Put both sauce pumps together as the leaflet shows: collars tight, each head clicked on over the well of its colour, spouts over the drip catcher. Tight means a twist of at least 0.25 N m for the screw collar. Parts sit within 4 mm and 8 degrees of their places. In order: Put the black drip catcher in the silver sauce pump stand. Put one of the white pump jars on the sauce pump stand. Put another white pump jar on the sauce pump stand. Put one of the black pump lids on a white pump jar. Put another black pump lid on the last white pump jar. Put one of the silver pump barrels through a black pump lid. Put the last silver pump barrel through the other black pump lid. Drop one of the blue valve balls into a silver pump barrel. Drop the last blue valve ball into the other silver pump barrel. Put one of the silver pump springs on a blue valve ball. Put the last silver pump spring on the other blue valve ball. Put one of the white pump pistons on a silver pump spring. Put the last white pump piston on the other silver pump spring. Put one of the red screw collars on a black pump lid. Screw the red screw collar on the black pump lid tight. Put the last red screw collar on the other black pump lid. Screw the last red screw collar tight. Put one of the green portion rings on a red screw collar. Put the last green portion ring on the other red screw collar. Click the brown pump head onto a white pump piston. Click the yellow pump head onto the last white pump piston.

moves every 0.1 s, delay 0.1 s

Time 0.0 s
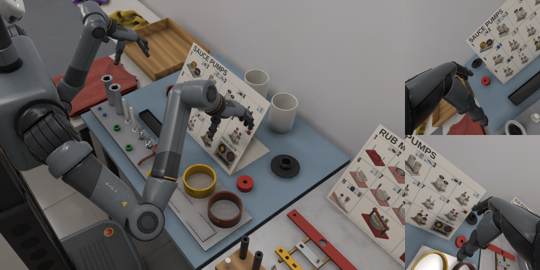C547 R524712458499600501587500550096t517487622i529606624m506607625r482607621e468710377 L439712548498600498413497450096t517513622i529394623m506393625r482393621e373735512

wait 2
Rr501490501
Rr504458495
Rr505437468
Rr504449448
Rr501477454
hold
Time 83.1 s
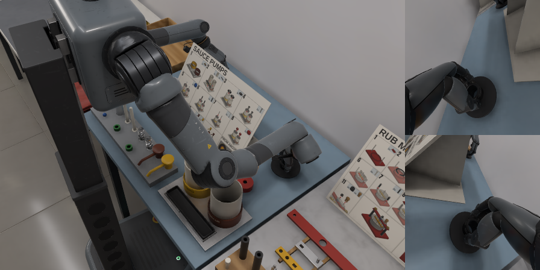C547 R578765465499600500500500600034t516520623i526570624m506571624r487540560e512684397 L518765591497600500406497534034t516480624i526430624m506430624r487460560e432693546

R500491499 L499485500
R500485499r500501498 L499476500t505467489r500499499
R500481499 L499469500
R500479499 L499466500
R500479499 L500466499t505468490r500499499e497501500
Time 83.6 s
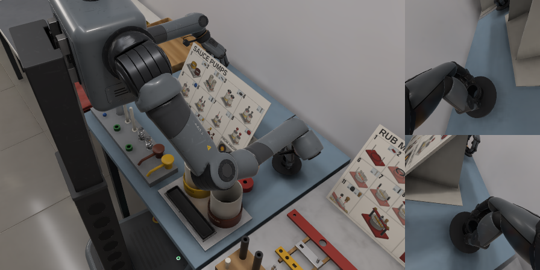C547 R578759465499600500500500600034t516520623i526570624m506571624r487542557e512683394 L518755591497600501406497534034t516480623i526429624m506430624r487459558e429694546

R500479499 L500466500
R501479498 L500466501
R502477497500501500500 L499462501
R502475496500502500500 L499457499
R502472494500503500500 L499455499
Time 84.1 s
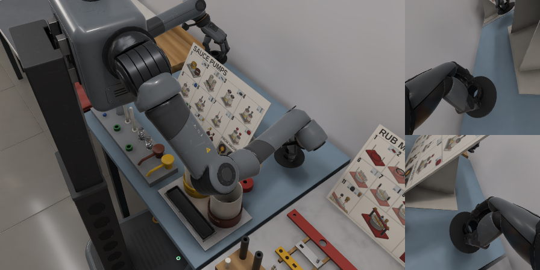C547 R579748464499600500501500600034t516520623i526570624m506571624r487542556e512680389 L518736591497600501406497534034t517480623i526429625m506430624r487458557e427694547

R502470493500504500500 L499455499
R503470491500505501500 L499455500e507496507
R504469491500505501500 L499454500
R504469491500505500500 L499455500
R503470490500504500500 L499456501
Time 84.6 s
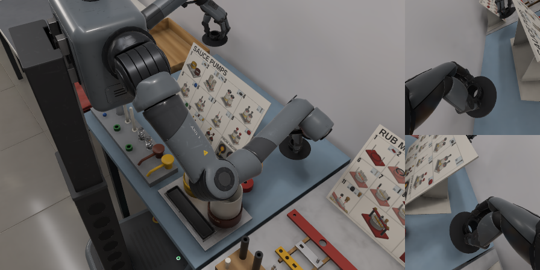C547 R580731460499600500509500600034t516520623i526570624m506571624r487542556e511675381 L517710590498600501406498534034t517480623i526429625m506430624r487458557e429691552

R503469490500504500500t505532490r500501500 L498456501
R503469491500504500500 L498456501
R502475493500504500500 L498464500
R501482495500503501500 L499474500
R500490497 L499486500e501495508
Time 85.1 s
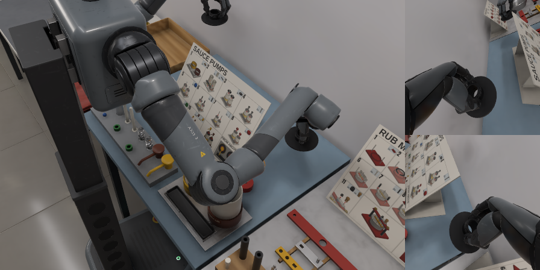C547 R582717455499600501517500599034t517520623i526570624m506571624r486543556e511671377 L516690591497600501406497534034t517480623i526429625m506430624r487458557e433687558

hold
hold
hold
R492501496500498500500
R482502490500495500500
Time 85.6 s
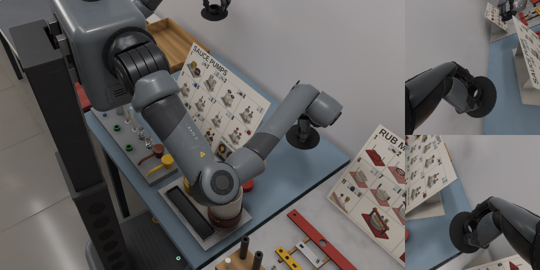C547 R582714455498600500518500598034t517520623i526570624m506571624r486543556e511670376 L516686591497600500406497534034t517480623i526429625m506430624r487458557e434686560

R471503483500492500500
R464503478500490500500 L499499499
R462504475500489500500
R462504475500488501500
R463504474499488501500
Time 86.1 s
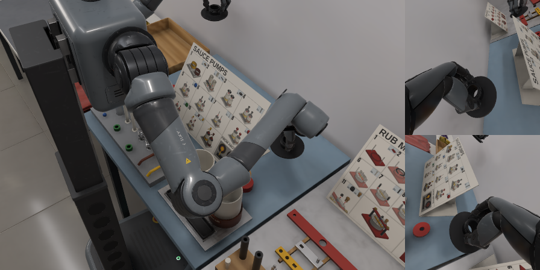C547 R565716444499600500501500600034t518520623i526570624m506571624r486543556e497667364 L516686591497600500406497534034t517480623i526429625m506430624r487458557e434686559

R463503474499489501500
R462502475500489501500
R461502476500489501500
R460504475500489501500
R460505475500488501500
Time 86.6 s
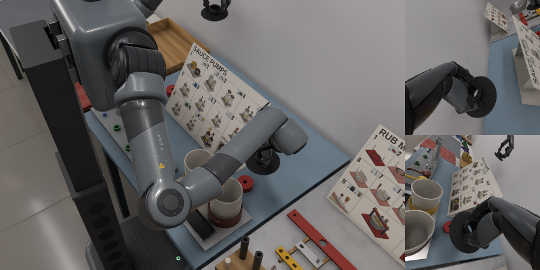C547 R545718431498600500480500598034t518520623i526570624m506571624r486543556e480660356 L516686591497600500406497534034t517480623i526429625m506430624r487458557e434686559

R460506476499488501500
R462506478499488501500
R472506484500492501500
R484507491500497501500
R491508495
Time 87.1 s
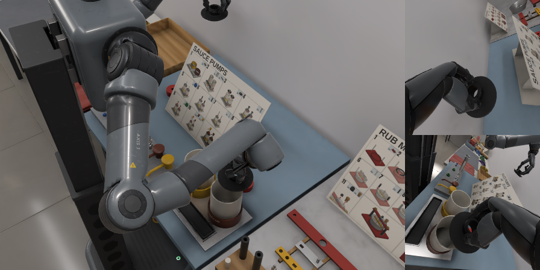C547 R528720420498600499463500593034t518520623i526570624m506571624r486543556e468655353 L516686591497600500406497534034t517480623i526429625m506430624r487458557e434686559

R493508496
R493508496
R494508497
R495507497
R496505497
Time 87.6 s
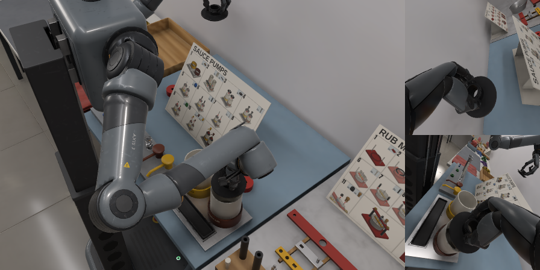C547 R523725418497600499463500593034t518520623i526570624m506571624r486543556e464655353 L516686591497600500406497534034t517480623i526429625m506430624r487458557e434686560

hold
hold
hold
R500501500
R499502500
R499503499
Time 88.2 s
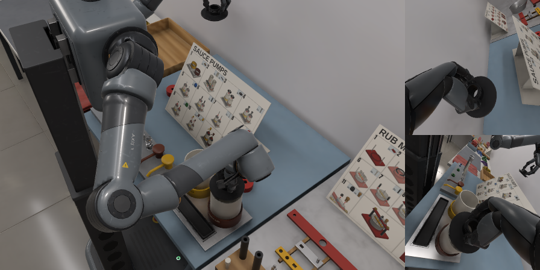C547 R523727417497600499463500593034t518520623i526570624m506571624r486543556e463655353 L516686591497600500406497534034t517480623i526429625m506430624r487458557e434686560

R499504499500500499500
R500504499 Lt505467490m500516494r500499500
R500504500
R500504500
R500504500
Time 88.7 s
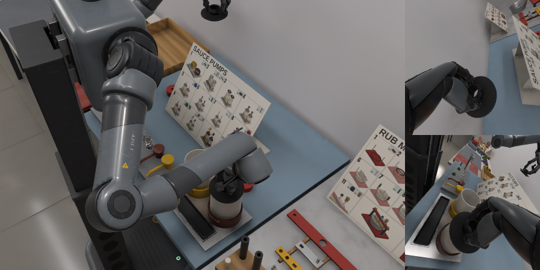C547 R522729417498600499463500593034t518520623i526570624m506571624r486543556e463655353 L516686591497600500406497534034t517480624i526429625m506430624r486457557e434686560

R500504499
R500504500
R500504500
R500503500
R499503500
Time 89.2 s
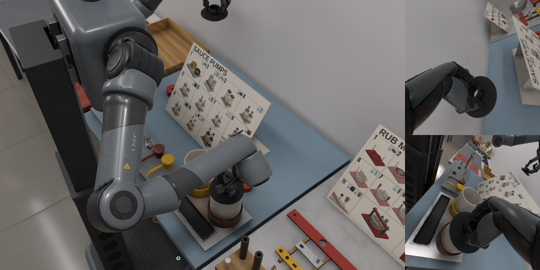C547 R523731417498600499463500593034t518520623i526570624m506571624r486543556e463656353 L516686591497600500406497534034t518480624i526429625m506430624r486457557e434686560

hold
R499503499
Rt502532490m500485495
hold
hold
R500504499
R500505499
R500506499
R499507499
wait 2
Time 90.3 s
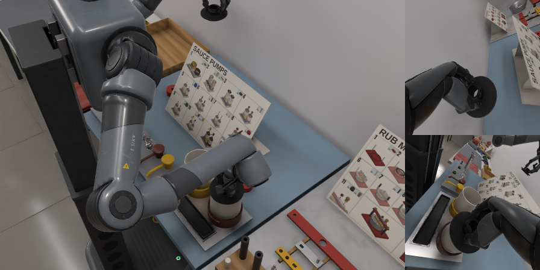C547 R522731417498600499463500593033t517520623i526570624m506571624r486543556e463656353 L516686591497600500406497534034t518480624i526429625m506430624r486457557e434686559

R500505499
R500503499
R500501499
R500500499
R500498499
R500497500
R499497500
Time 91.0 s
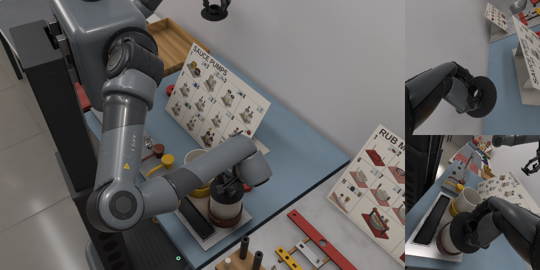C547 R523731417498600499463500593034t516520623i526570624m506571625r486543556e463656353 L516686591497600500406497534034t518480624i526429625m506430624r486457557e434686560

Rt504532490m500483494
hold
hold
R500502500
R500504500 Lt503467489
R500503500
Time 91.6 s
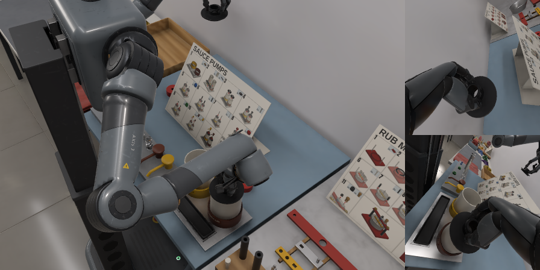C547 R522731417498600499463500593034t516520623i526570624m506571625r486543556e463656353 L516686591497600500406497534034t518480624i526429625m506430624r486457557e434686560

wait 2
Rt502517497i499492499m500491498
Rt500501500i500500501m500499500
Rt500499500i500501500m500501500
Rt500499500i500502500m500502500
Rt500499500i500502500m500502500
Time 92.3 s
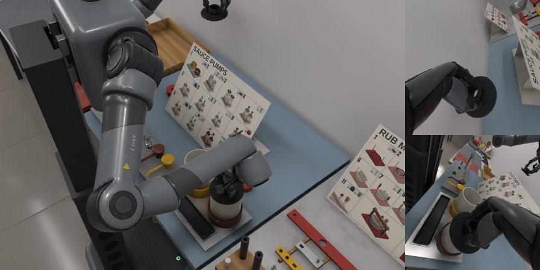C547 R522731417498600499463500593037t516518624i526571625m506573625r486543556e463656353 L516686591497600500406497534034t517480623i526429625m506430624r486457557e434686560

R500501500t500498500i500503500m500502500
R500501500t500493500i501509500m500509500r500499504
Rt501489500i502516500m500516500r500499505
Ri502518499m500518499r500499505
Ri501514499m500514499r500499505
Rt500498500i500502500m500509499r500499505
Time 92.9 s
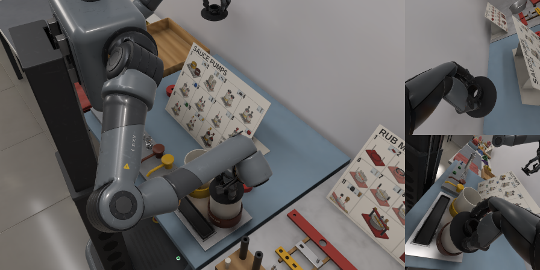C547 R522731417498600499463500593065t517507624i527590624m506589624r487542562e463656353 L516686591497600500406497534034t517480623i526429625m506430624r486457557e434686559

Ri500496501m500504500r500499504
Rt500502500i500497500
Rt500509500i500496500m500494501r500499500
Rt501518499i499492500m500489500r500500497
Rt501524497i499489500m500485499
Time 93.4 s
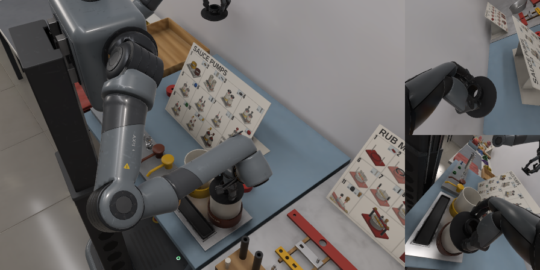C547 R522731417498600499463500593062t517511624i527588625m506592624r487540566e463656353 L516686591497600500406497534034t517480623i526429625m506430624r486457557e434686560

Rt501513499r500500497
R500498500t500507499i500494500m500494500r500500497
R500493501t500503500m500497501
R501485501t499501500r500500497
R501477501r500501497
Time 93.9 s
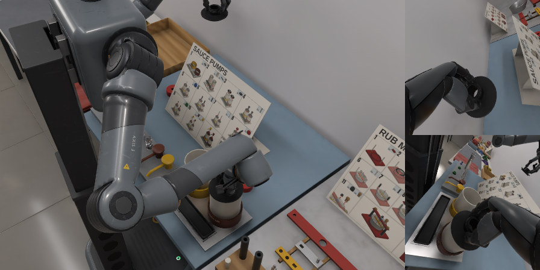C547 R523729417498600499463500593037t518524623i526578625m506579624r487540561e463655353 L516686590497600500406497534034t517480623i526429625m506430624r486457557e434686559

R503474502r500501499
R506474503500501500500t501500500r500501501
R512478504500506500500r500500502
R520484507500511500500t500499500r500500503
R525489510500515500500
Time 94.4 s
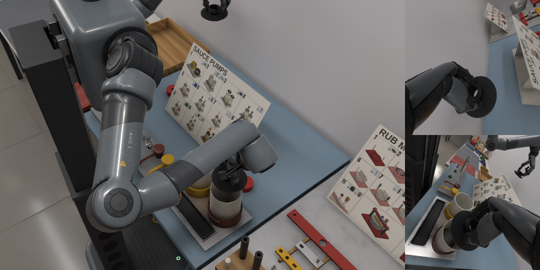C547 R527717419498600499469501595038t518523623i526577625m506579624r487541561e464654352 L516686591497600500406497534034t517480623i526429625m506430624r486457557e434686560

R528492511500516500500t499492501i500501500r500499505
R529492511501516500500t499487501i501507500m500505501r500499505
R529492511501516499500t500485500i501510500m500509500
R529492511500516499500m500508500
R529492511500516499500
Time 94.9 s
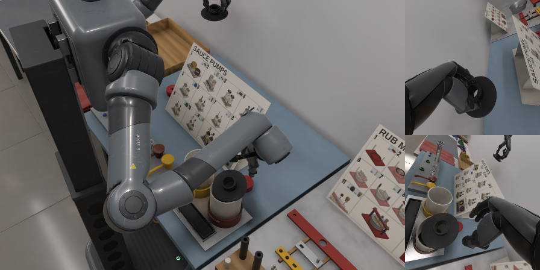C547 R540713424498600500494500600054t517512624i527583625m506583625r487540566e471658354 L516686591497600500406497534034t517480623i526429625m506430624r486457557e434686560

R525493510500514499500
R519495508500511499500
R511497505501507499500
R504498502
R500500500500501500500
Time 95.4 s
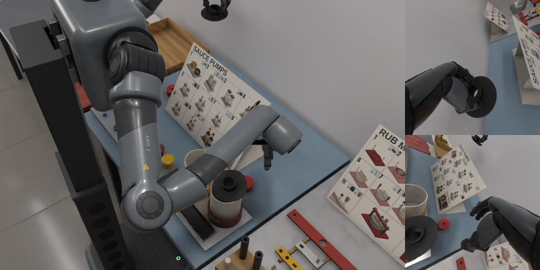C547 R552709429498600500517500599063t517507623i527586625m506587624r487540567e477660355 L516686591497600500406497534034t517480623i526429625m506430624r486457557e434686559

hold
R500500500
hold
B498500503
B490500515
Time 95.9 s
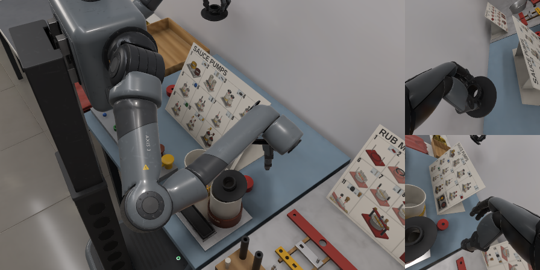C547 R552709429498600500518500598063t517507623i527586625m506587624r487540567e477660355 L516686591497600500406497534034t517480623i526429625m506430624r486457557e434686560

B479499532
R496498500 L494498500 B470499547
B462498555
B456498562
B454497568
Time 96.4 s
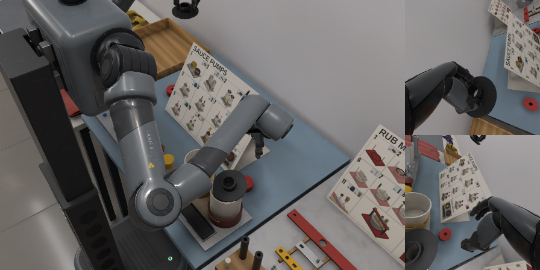C547 R541709443498600500500500600063t517507623i527586625m506587624r487540567e482660356 L476687595497600500401497516034t517480623i526429625m506430624r486457557e401686549

B455497568
R502501500 L502500499 B458498563
B464498552
B472499542
R502501500 L503500501 B482499527
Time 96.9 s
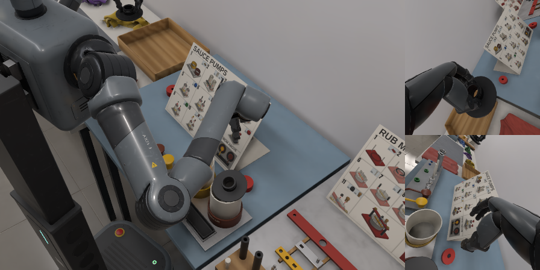C547 R526709454499600500479500598063t517507623i527586625m506587624r487540567e486660358 L431686590498600499400498495034t517480623i526429625m506430624r486457557e370686531

B492500510
R504502501 L506501502 B496500495
B492500481
B484500466
R498498495 L498497496 B477501453
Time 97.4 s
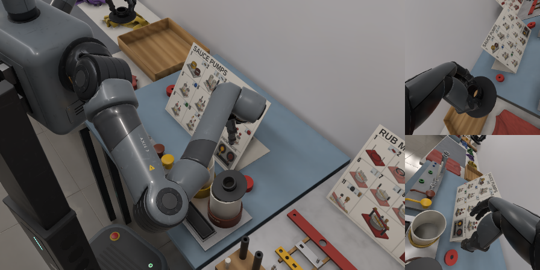C547 R524710450498600499479500598063t517507623i527586625m506587624r487540567e484660355 L430687587497600499400497496034t517480623i526429625m506430624r486457557e364686526

B472502439
R496498494 B468502429
L500499498 B465503424
L502501501 B463503422
B463503421
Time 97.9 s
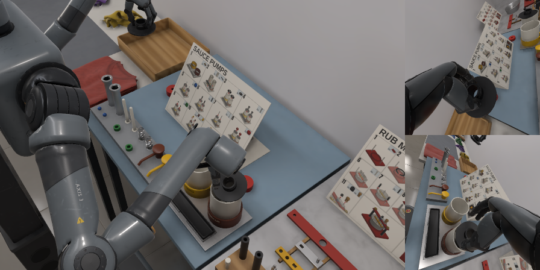C547 R512709408498600500502500600063t517507623i527587625m506587624r487540567e454660328 L452686562497600500402497519034t517480623i526429625m506430624r486457557e374686520

B465503426
B467503431
B471502440
B476502452
L501501503 B482501465
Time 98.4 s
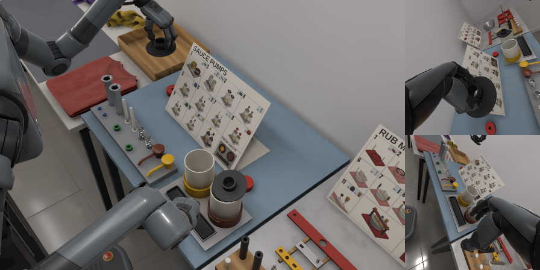C547 R489709368499600501527500596063t517507623i527587625m506587624r487540567e411660304 L470686532497600501410497543034t517480623i526429625m506430624r486457557e385686511

L501502504 B489501479
R502500503 B496501493
L501501502
R503501502 Lt505468490
hold
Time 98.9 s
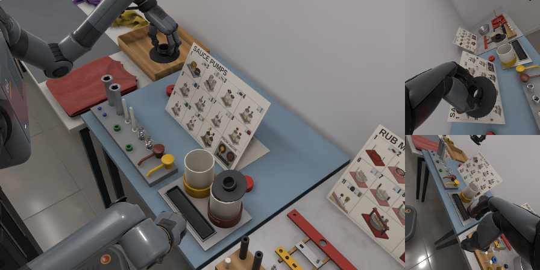C547 R484709361498600501533500595063t517507623i527587625m506587624r487540567e399660300 L473686526497600501412497548034t517480623i526429625m506430624r486457557e387686508

hold
R498499499
hold
hold
hold
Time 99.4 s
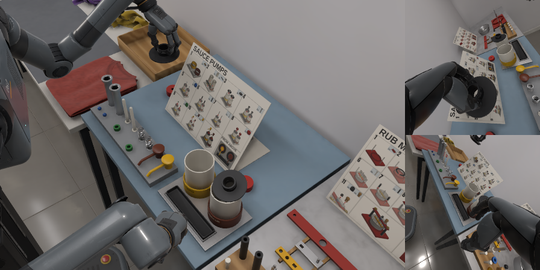C547 R484709361499600501532500595063t517507623i527587625m506587624r487540567e399660300 L473686526497600501412497548034t518480624i526429625m506430624r486457557e387686508

L503503492 B500500500
L506507482
L509511472500499500500
L512514465
L513516463500499500500
